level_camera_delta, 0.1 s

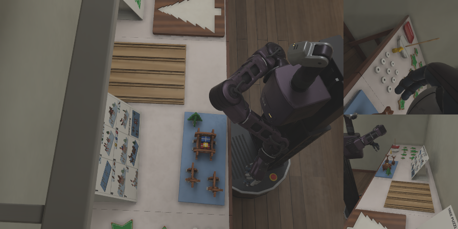R 302 1291 258, -47 88 2, -12 -4 -99, 43, tips 13 11 105, 20 67 105, 5 67 106, -8 34 55, -18 33 50. Base. Camera 1485, 0 93 37, 100 0 0

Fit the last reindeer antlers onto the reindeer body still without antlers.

done
